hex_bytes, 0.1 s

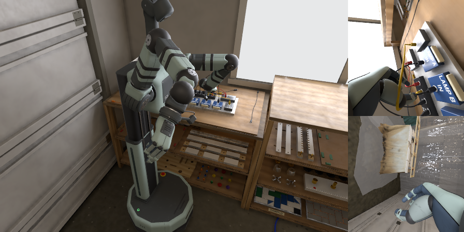R -84 469 462, -64 77 -3, 5 0 -100, 11, tips 13 22 104, 13 56 105, 6 37 62, -8 34 55. L 239 848 1466, -20 77 60, -95 0 -31, 11, tips 12 -23 104, 13 -57 105, 5 -36 62, -9 -34 56. Base. Camera 996, -2 58 81, 100 3 0

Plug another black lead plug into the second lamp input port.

8037F77F8800800800DCB8008008008008008008008008008008008007CC7D17817F089584CD82800800800800800800800800800800800800800800800
